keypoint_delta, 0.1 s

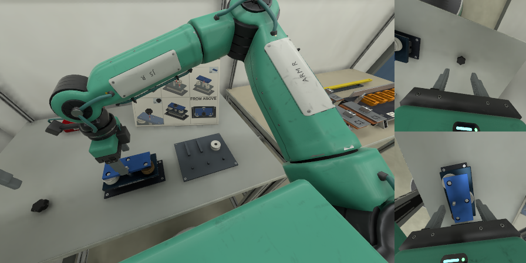R -222 346 219, 0 100 0, -31 0 95, 76. L -474 319 118, 0 100 0, -90 0 -43, 54. Base. Camera 464, 0 72 70, 100 0 0

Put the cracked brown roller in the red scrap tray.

R499516499500501500500500500 L500500500 B500500500
